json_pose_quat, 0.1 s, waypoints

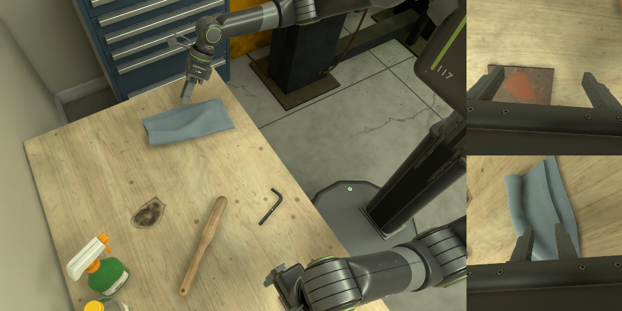R 561 -506 75, 56 21 -80, -30 -85 -43, 30. L 641 140 172, 16 -5 -99, 0 -100 4, 110. Camera 773 162 892, -25 -44 -86, -87 49 0
{"right": {"position": [0.561, -0.506, 0.075], "rotation": [0.175, -0.925, 0.210, -0.266], "gripper": 0.030}, "left": {"position": [0.641, 0.140, 0.172], "rotation": [0.023, 0.996, -0.001, 0.082], "gripper": 0.110}}

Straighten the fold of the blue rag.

{"right": {"position": [0.598, -0.504, 0.074], "rotation": [0.120, -0.939, 0.157, -0.282]}, "left": {"position": [0.642, 0.140, 0.171]}}
